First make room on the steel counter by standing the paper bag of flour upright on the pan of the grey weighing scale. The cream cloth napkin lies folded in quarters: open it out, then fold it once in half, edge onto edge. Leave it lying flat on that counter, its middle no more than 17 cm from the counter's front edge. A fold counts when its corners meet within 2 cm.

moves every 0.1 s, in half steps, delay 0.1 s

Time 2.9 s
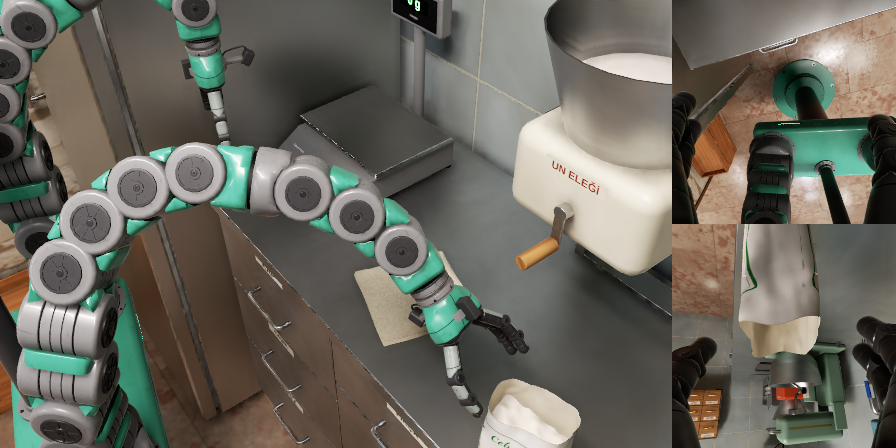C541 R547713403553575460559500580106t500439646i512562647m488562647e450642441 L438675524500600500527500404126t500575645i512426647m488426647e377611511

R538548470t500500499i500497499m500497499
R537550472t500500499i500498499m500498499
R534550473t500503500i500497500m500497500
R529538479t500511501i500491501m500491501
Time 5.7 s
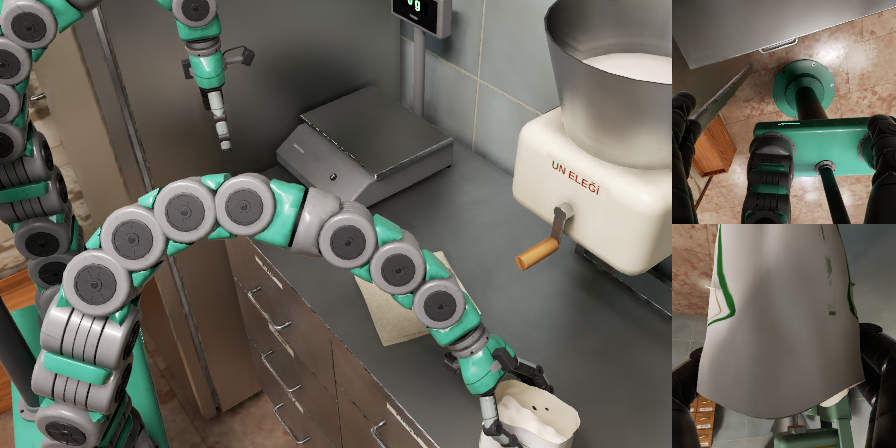C541 R557727395554574461559500581070t500453645i512541646m488539646e463650435 L438675524500600500527500404126t500575645i512426647m488426647e377611511

Rt500539491
hold
hold
R501494503
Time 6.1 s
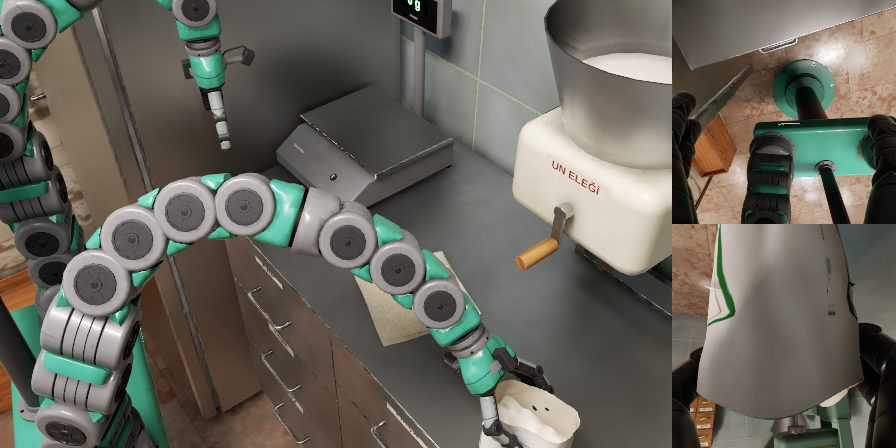C541 R557727395554574461559500581070t500453645i512540647m488539646e463650435 L438675524500600500527500404126t500575645i512426647m488426647e377611511

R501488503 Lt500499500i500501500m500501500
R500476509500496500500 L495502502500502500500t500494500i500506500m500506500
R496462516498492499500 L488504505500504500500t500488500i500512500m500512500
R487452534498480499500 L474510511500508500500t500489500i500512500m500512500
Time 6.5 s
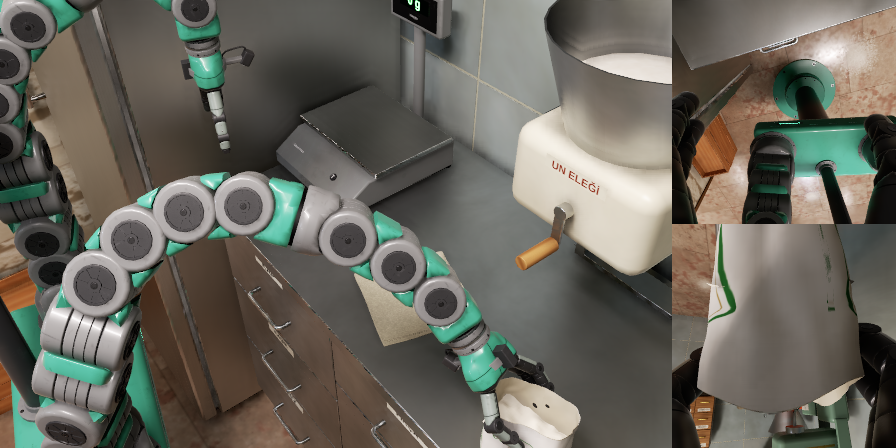C541 R557724396555574462557500582070t500453645i512541647m488539646e461648434 L437675524500600500525500403119t500569646i512433647m488433647e376611511

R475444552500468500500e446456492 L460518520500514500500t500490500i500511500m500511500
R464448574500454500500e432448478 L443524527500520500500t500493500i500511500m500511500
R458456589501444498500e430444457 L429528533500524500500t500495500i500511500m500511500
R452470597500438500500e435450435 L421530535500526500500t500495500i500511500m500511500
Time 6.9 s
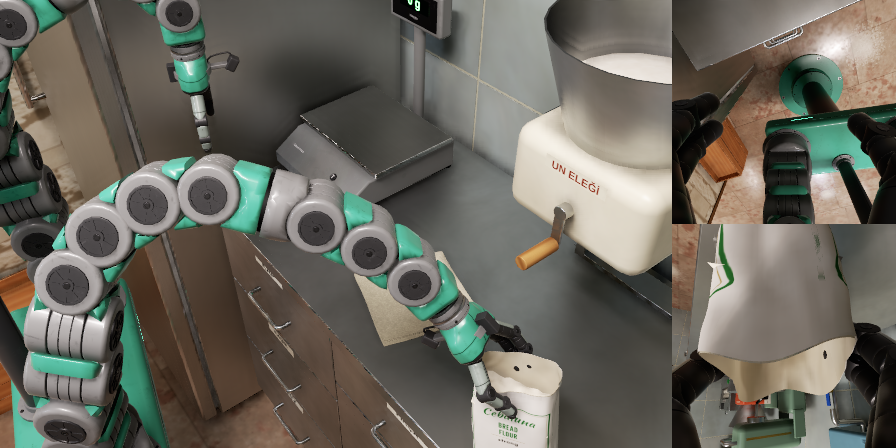C541 R551716410564574480530500596069t500453645i512540647m488539647e449638430 L426680530500600499513499401094t500558646i512447647m488447647e365612515

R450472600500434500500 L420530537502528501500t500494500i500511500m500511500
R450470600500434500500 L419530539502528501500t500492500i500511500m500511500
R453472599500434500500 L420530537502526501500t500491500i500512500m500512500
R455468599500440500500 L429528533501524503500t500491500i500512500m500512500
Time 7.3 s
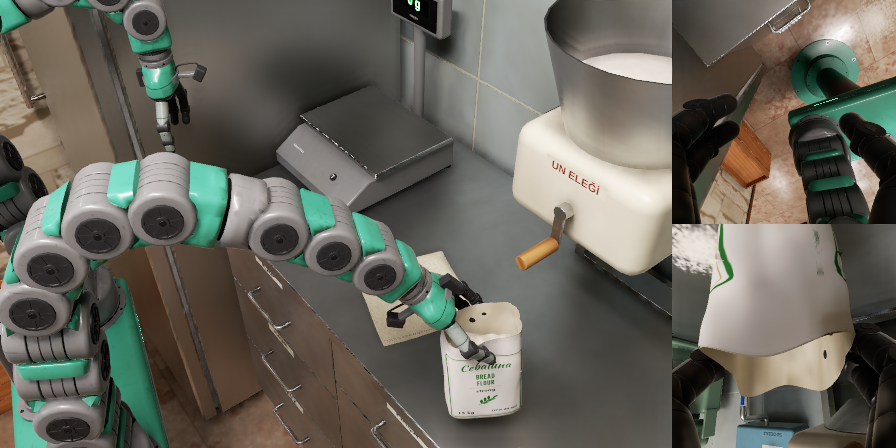C541 R541712432566575511484500599069t500453645i512540647m488539647e440632414 L409687537501600500493500400072t500550646i512460647m488460647e348615521

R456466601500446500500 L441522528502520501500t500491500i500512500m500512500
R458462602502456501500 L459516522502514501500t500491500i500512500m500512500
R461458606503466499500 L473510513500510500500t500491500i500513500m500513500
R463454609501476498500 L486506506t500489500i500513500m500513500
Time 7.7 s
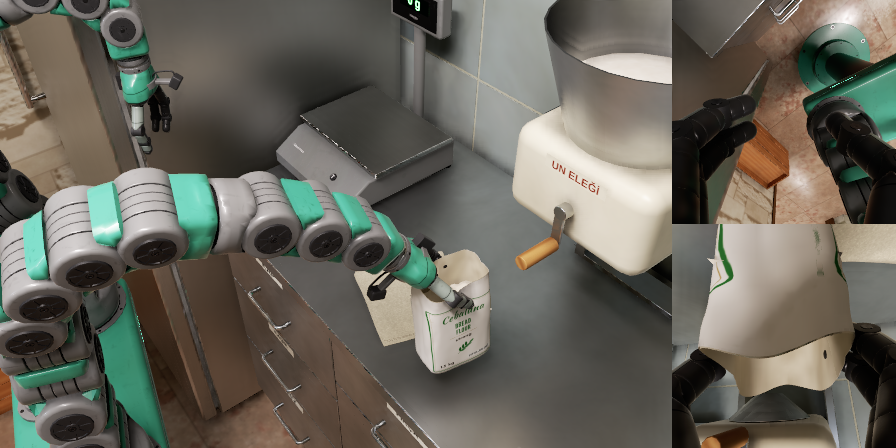C541 R532706454559575531453500588069t500453645i512540647m488539647e438630408 L400691542501600500482500402047t500539646i512474647m488474647e339618525

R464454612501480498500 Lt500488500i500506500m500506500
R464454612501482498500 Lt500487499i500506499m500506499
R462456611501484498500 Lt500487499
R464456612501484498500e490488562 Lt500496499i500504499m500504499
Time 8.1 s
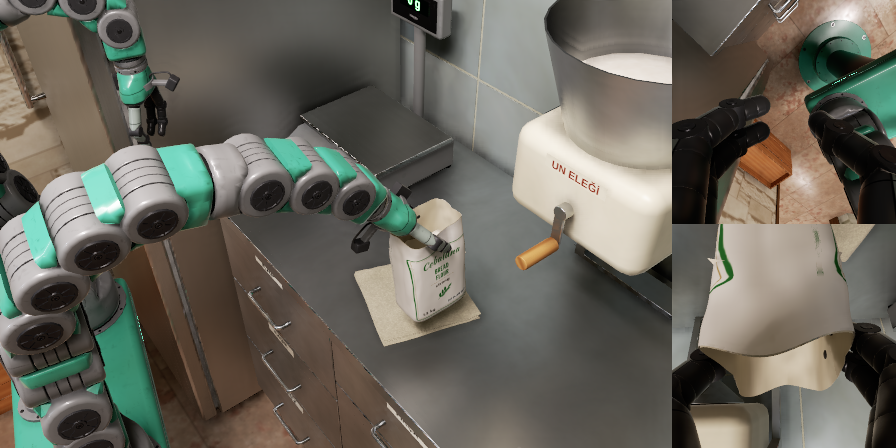C541 R525699477554575538442501582069t500453645i512540647m488539647e436628419 L399691542500600500481500402024t500524646i512483646m488483646e338618526

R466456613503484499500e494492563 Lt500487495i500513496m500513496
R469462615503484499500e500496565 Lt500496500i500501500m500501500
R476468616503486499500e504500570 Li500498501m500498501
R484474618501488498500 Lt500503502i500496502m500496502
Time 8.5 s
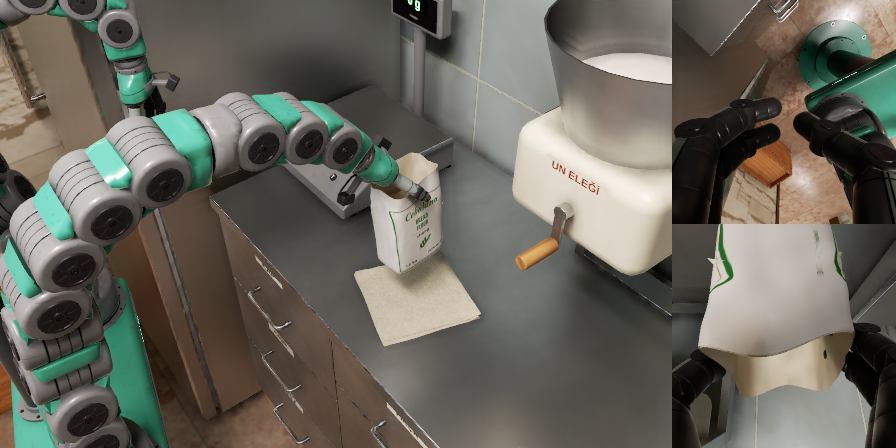C541 R519692502550575544434500575069t500453645i512540647m488539647e435626433 L399691542500600500481500402012t500517644i512487646m488487646e338618525

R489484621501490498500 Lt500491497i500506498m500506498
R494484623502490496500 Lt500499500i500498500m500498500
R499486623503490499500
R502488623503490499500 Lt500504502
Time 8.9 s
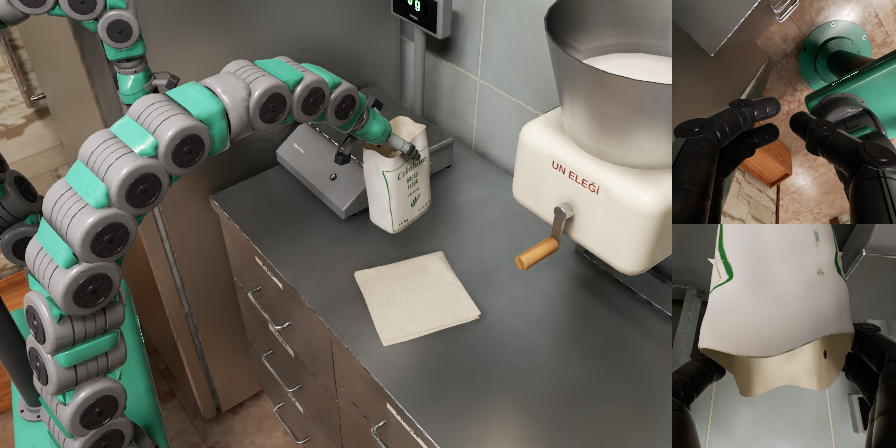C541 R518690527546575547429500570069t500453645i512540647m488539647e440630451 L399691542500600500481500402011t500515644i512487646m488487646e338618525

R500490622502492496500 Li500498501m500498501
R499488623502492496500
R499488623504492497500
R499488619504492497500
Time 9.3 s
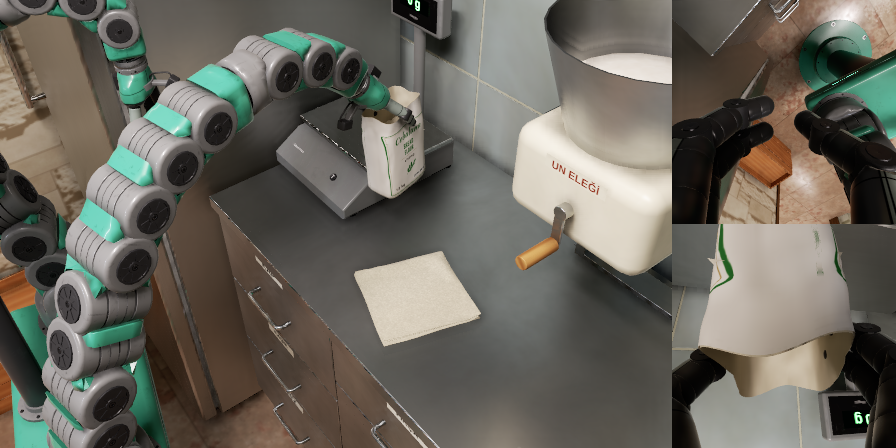C541 R518689553543575550425500566069t500453645i512540647m488539647e445637471 L399691542501600500481500402015t500517645i512484647m488484647e338618525

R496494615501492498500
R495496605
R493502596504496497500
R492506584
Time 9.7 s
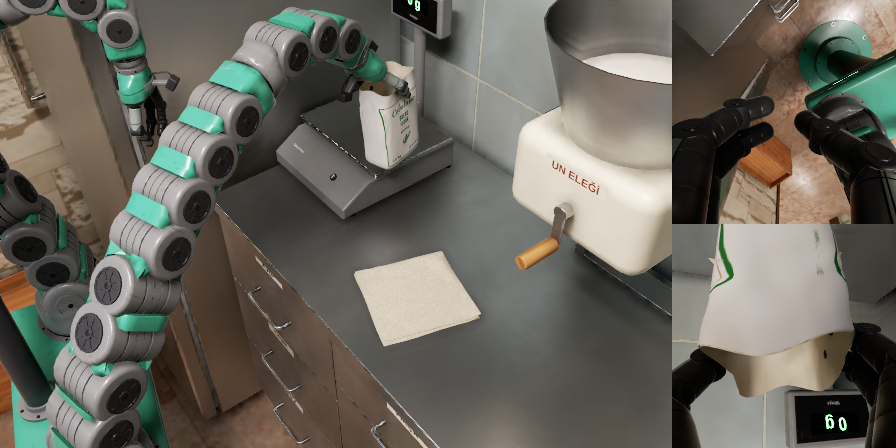C541 R516690576541575551422500563069t500453645i512540647m488539647e451650490 L399691542500600500481500402015t500517645i512484647m488484647e338618525

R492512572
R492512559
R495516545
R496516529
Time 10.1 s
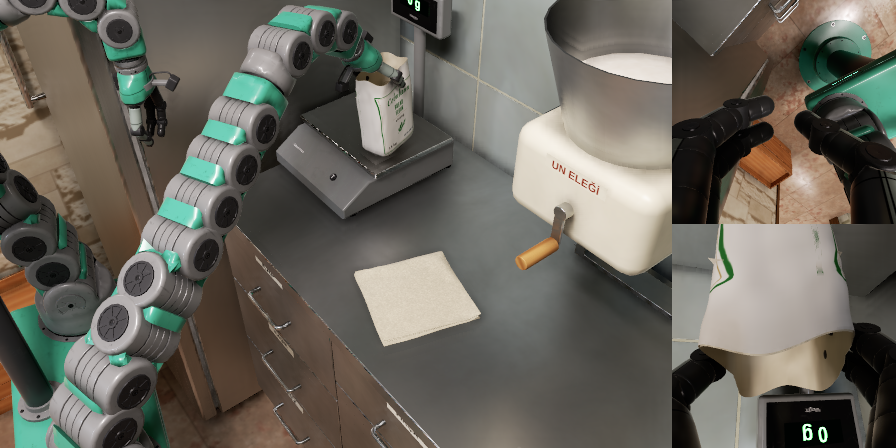C541 R515694589541575552422500562069t500453645i512540647m488539647e454663502 L399691542501600500481500402015t500517645i512484647m488484647e338618526

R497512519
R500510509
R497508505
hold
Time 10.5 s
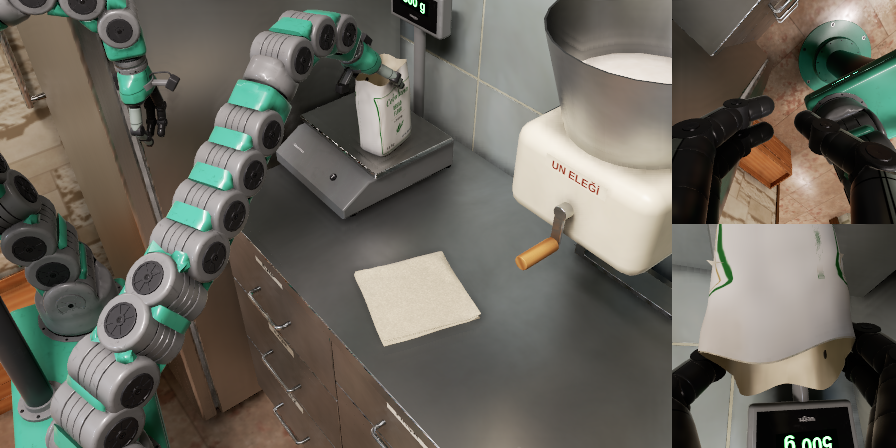C541 R515696592541574553422499562069t500453645i512540647m488539647e455666504 L399691542501600500481500402015t500517645i512484647m488484647e338619526

hold
hold
Rt500538491i500473494m500472493
R501510503t500519498i500487498m500486498
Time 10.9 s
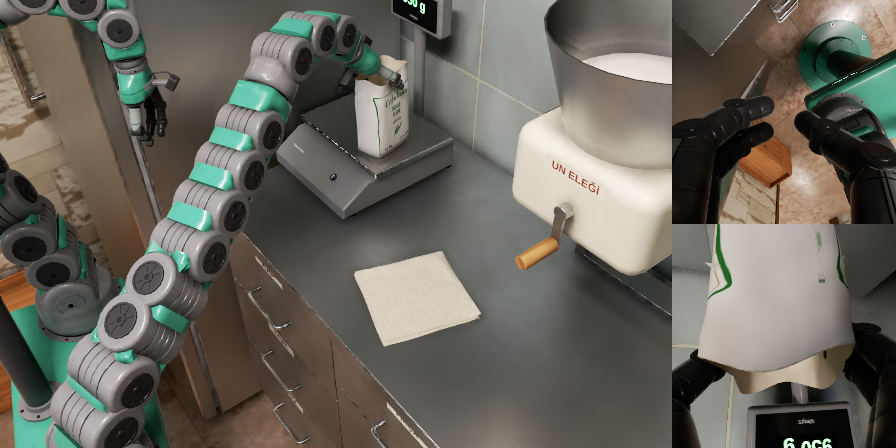C541 R515696592541574553422499562069t500453645i512540647m488539647e455667505 L399691542501600500481500402015t500517645i512484647m488484647e338619526

Rt500499500i500500501m500500501
Ri500501500m500501500
Rt500499500i500501500m500501500
Rt500499500i500501500m500501499
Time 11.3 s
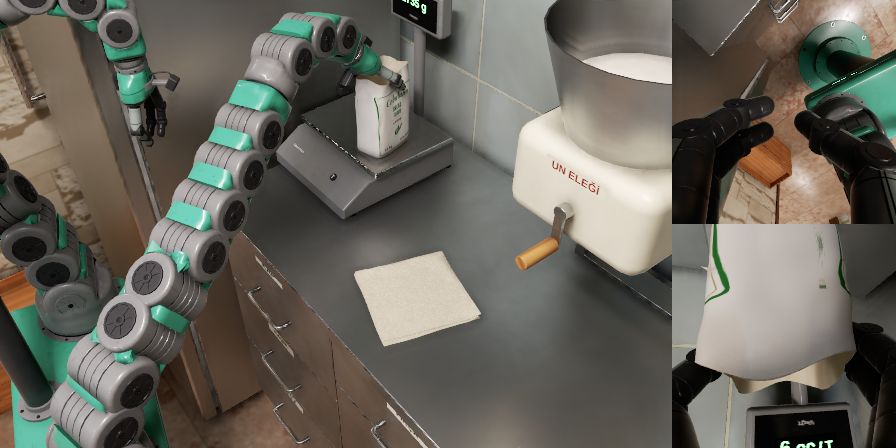C541 R515697592542574553422500562076t500449645i512543647m488542647e454666504 L399691542501600500481500402015t500517645i512484647m488484647e338619526

Rt500499500i500502500m500502500
Rt500493500i500511500m500512499
Rt500490500i500515499m500515499
Ri500511499m500511499
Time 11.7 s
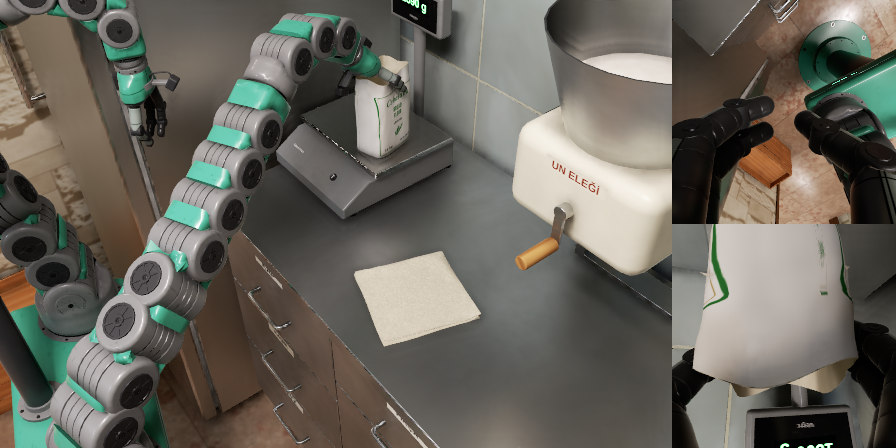C541 R515698592542574552422500562092t500443645i512552647m488551647e454666504 L399691542501600500481500402015t500517645i512484647m488484647e338619526

Rt500498500i500504500m500505500
Rt500503500
hold
hold
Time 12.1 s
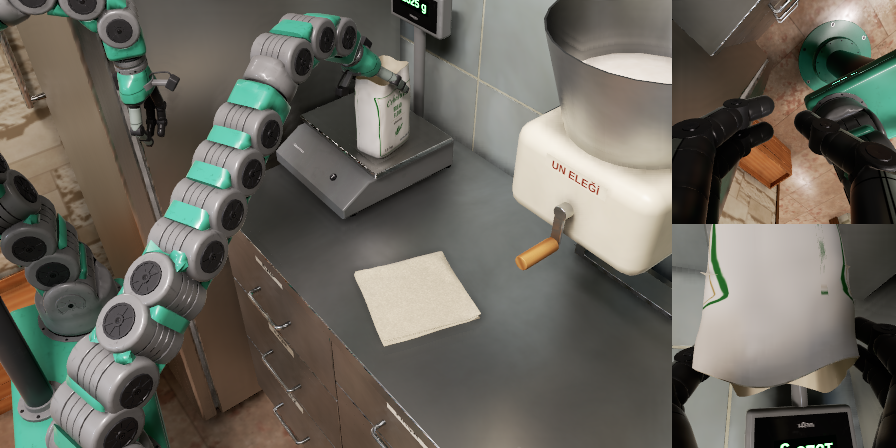C541 R515698592542574553422500562097t500442645i512556647m488557646e454666504 L399691542501600500481500402015t500517645i512484647m488484647e338619526

hold
hold
R495492493
R490480486
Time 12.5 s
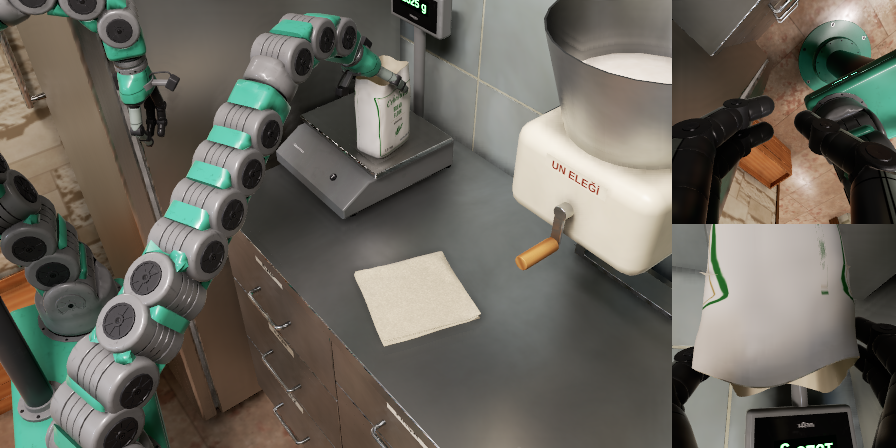C541 R515698592542574552422500562097t500442645i512556647m488557647e454665504 L399691542501600500481500402015t500517645i512484647m488484647e338619526

R480462474
R474452464t500502500i500498500m500498500
R469450448498502504500t500505501i500497500m500496500
R467458433496506507500t500502500i500498500m500498500
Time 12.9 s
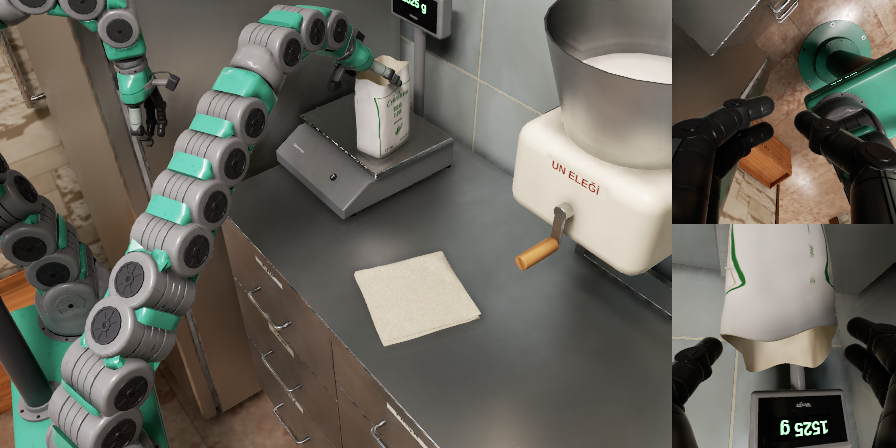C541 R510689584542574553422500563093t500444645i512555647m488555646e448652496 L399691542501600500481500402015t500517645i512484647m488484647e338619526

R473476418495512509500t500503500i500497500m500497500
R477496407494516512500t500511501i500491501m500491501
R483520394491520518500t500502500i500497500m500496500
R487536387489524521500t500505500i500495500m500495500
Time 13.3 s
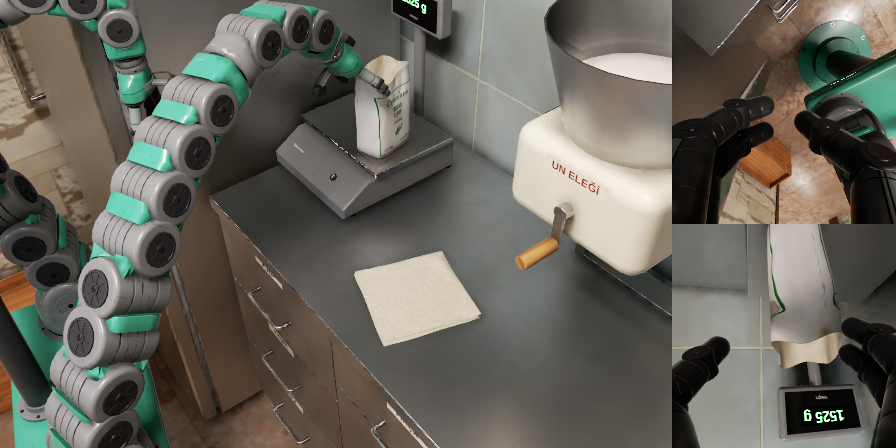C541 R505688565541579546429496570080t500452646i512549647m488549647e439639482 L399691542501600500481500402015t500517645i512484647m488484647e338619526

R489540382489526521500t500513499i500488499m500488499
R490542384489526521500t500500499i500498500m500498500
R490540384489526521500t500498500i500498500m500498500
R491542383489526521500t500495500i500502500m500502500
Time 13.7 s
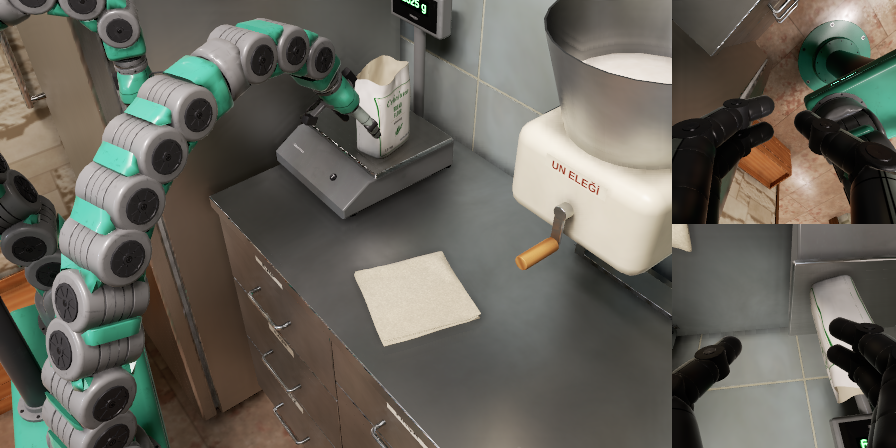C541 R502697541537586534444491582072t500454645i512544647m488544647e435633469 L399691542501600500481500402015t500517645i512484647m488484647e338619526

R491540383489524521500t500499500i500499500m500499500
R493544384489526521500t500505500i500494500m500494500
R493542384489526521500t500504500i500498500m500498500
R495542385489526521500t500508500i500495500m500494500 L505500498502502501500
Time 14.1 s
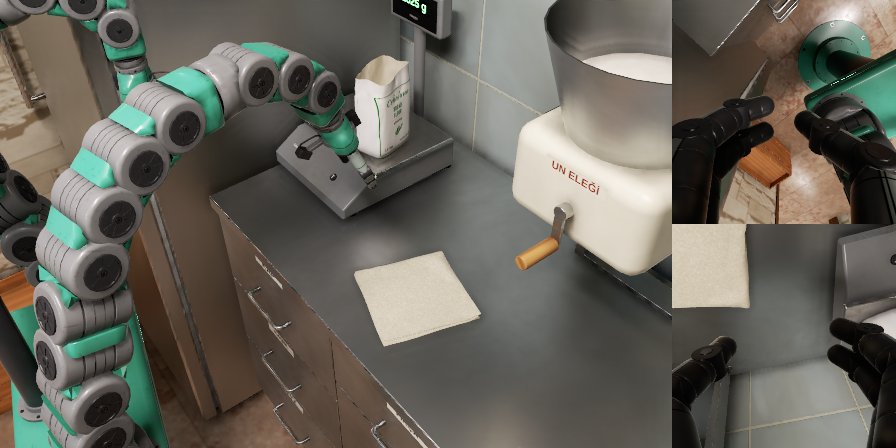C541 R500705516530592524461489591067t500456646i512541647m488541647e434629456 L399691542501600500481500402015t500517645i512484647m488484647e338619526

R504544385489530521500t500502500i500498500m500498500 L520506492502504501500
R512548387492534520500t500506500i500495500m500495500 L536512483500506500500e534498504
R525550391493538519500t500505500i500495500m500495500 L560520471500510500500e555498502
R535554394493542517500t500507500i500493500m500493500 L581526461500514500500
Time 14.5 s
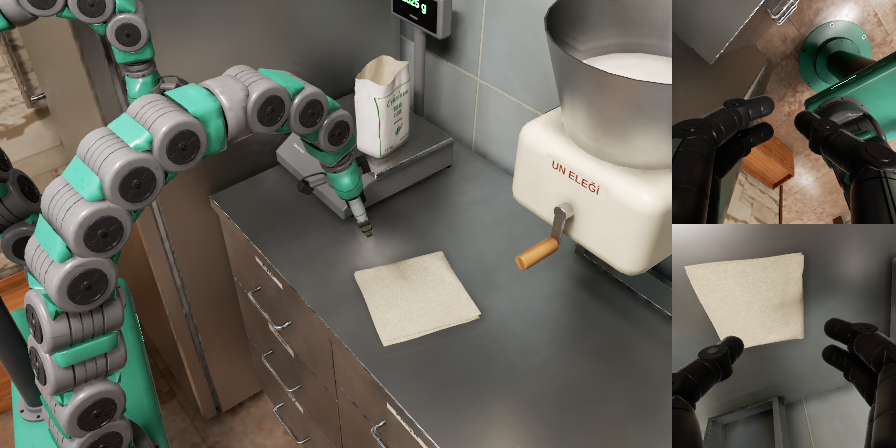C541 R502715493521597514484490598057t500462646i512537647m488536647e438630447 L407693539500600500477500403015t500517645i512484647m488484647e345618526

R543558396495546518500t500511500i500489500m500489500 L598534454500516500500
R546558398496548516500t500507499i500494499m500495499 L606536452500518500500
R550556400497548514500t500518495i500486497m500486497 L610536449501518498500
R553556399497548514500t500503500i500496500m500497500 L611538447499518497500
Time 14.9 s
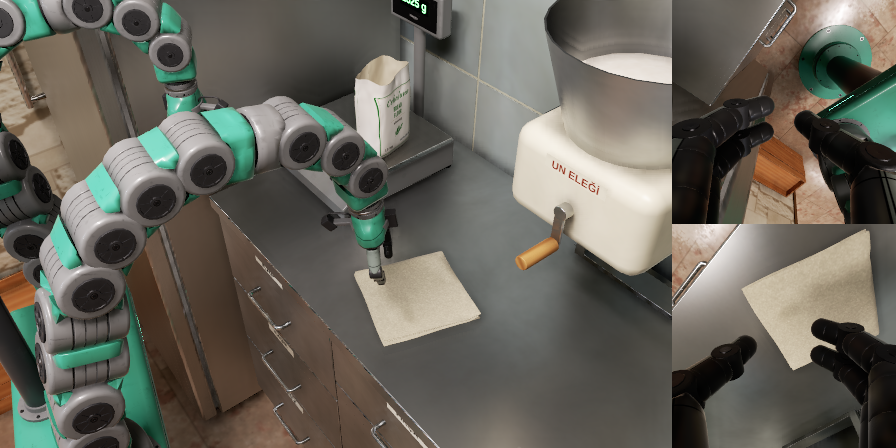C541 R511727471513599506518492598036t500474644i512526646m488526646e450634440 L428700529499600500465500406015t500517645i512484647m488484647e367618523

R551558398497548514500t500505501i500493501m500493501 L611538447499518497500
R550558400496548512500t500506502i500491501m500491501 L613540448499518497500
R547552405496546512500t500506499i500495499m500495499 L610540449499520497500
R542546411497546510500t500518493i500486495m500486495 L608544448499524497500e605528480
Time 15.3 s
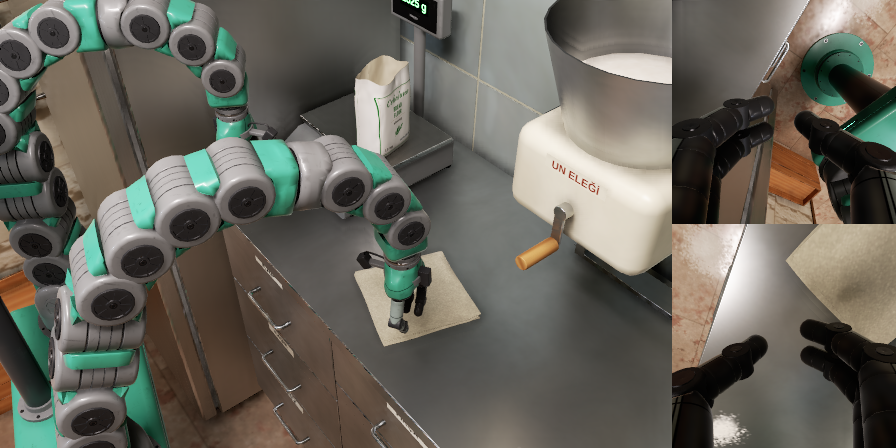C541 R521738451504600501550497586018t500482645i512517646m488517646e464641432 L451708518499600500453500412015t500517645i512484647m488484647e390622517

R533536425498542508500t500502500i500497500m500497500 L603550445499528497500e601534480
R526524437500538504500t500503500i500496500m500497500 L601558444499532497500
R520512449499536502500t500511496i500490497m500490497 L597564444499536497500
R514506456500534500500t500497502i500501501m500501501 L592568444499538497500
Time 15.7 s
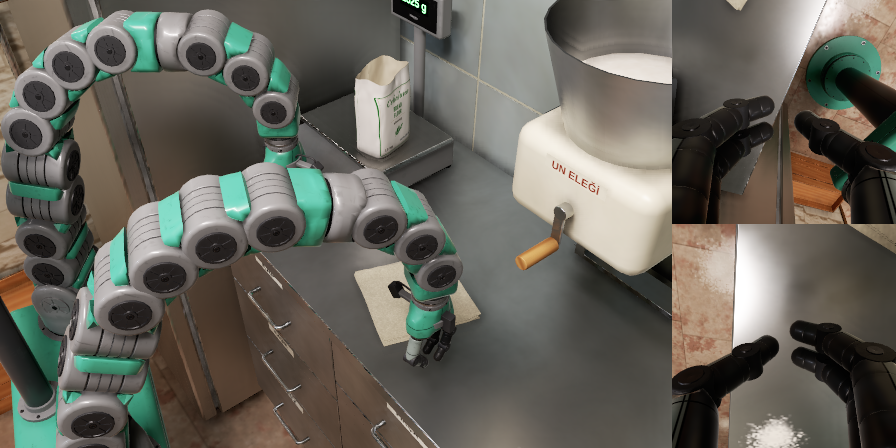C541 R527744437500600500573500568003t500490642i512510645m488511644e472645424 L471719507499600500435499424015t500517645i512484647m488484647e412630512

R512502459500532500500t500505499i500495499m500495499 L590570443500540496500
R514502460500532500500t500491504i500507503m500506503 L590570443500540496500
R514504460500534500500 L591572442499542497500
R513502462500532500500 L590572443499542497500
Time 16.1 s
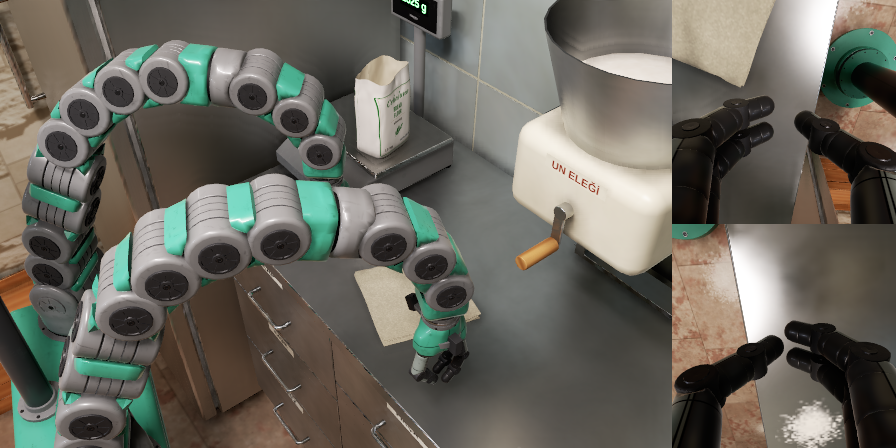C541 R529745428500600500587500549007t500487644i512512646m488512646e474646420 L490733495498600500416499446015t500517645i512484647m488484647e432641504

R511502465500530500500 L589568442499538497500
R510502467498528499500 L583568444499534497500
R507502474498522499500 L575558442500528496500
R506502480500516500500 L564556443500520496500
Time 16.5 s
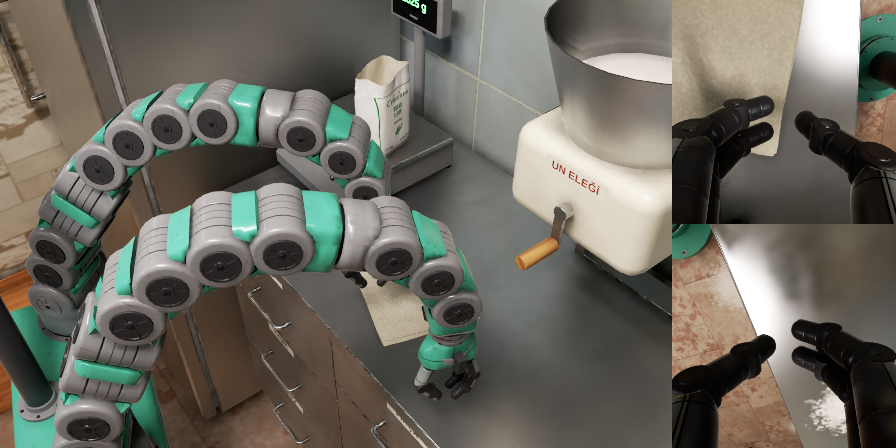C541 R531745422500600500595500531011t500485645i512514647m488513646e475646416 L507747484498600500405498468015t500517645i512484647m488484647e449655493

L549542449500510496500
R502500496 L536534458499504497500
L523522469499502497500
L515516481
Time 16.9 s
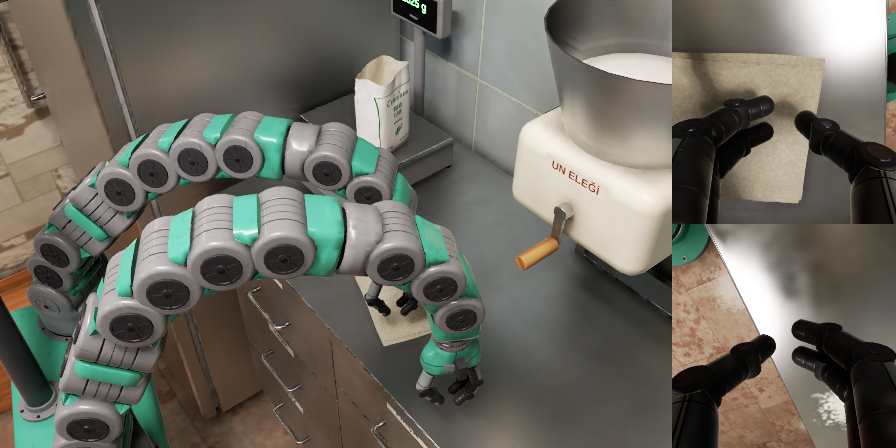C541 R532745420500600500596500528011t500485645i512514647m488513646e476646415 L515754474499600500404500472015t500517645i512484647m488484647e457664486

hold
L502502496
hold
hold
